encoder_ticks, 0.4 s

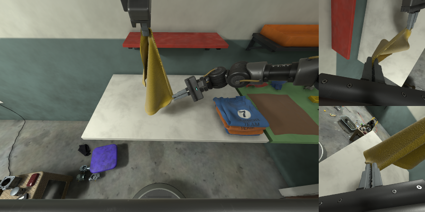R joints 103 38 -124 100 -5 33 -160, 536 -80 995, -8 87 -49, 51 46 73, 4. L joints 153 2 -119 93 -61 27 -90, 554 43 1278, 56 0 -83, -83 1 -56, 3. Torso joints 698. Base. Head 0 49. Camera 129 0 1392, 66 0 -75, 0 -100 0
3224,2485,639,3191,1995,2426,231,4,3786,2075,699,3106,1352,2354,1020,3,698,0,0,2048,2047,2601

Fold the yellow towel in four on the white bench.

3224,2485,637,3190,1990,2425,235,1,3788,2079,701,3106,1351,2354,1020,0,698,0,0,2048,2047,2601
